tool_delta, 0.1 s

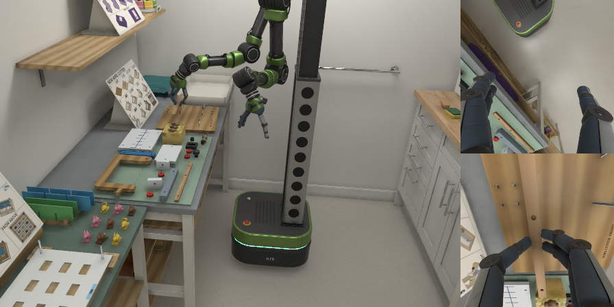R -259 844 2224, -2 100 0, 100 2 -5, 13, tips 0 -17 145, 12 13 146, -12 13 146. L 126 782 1749, 1 100 6, 73 4 -69, 126, tips 0 75 145, 12 -74 147, -12 -74 147. Base. Camera 949, 1 46 89, 100 -3 0

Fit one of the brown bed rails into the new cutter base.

R501501503500500501487t500515494i500487494m500487494 L500500500 B500500500
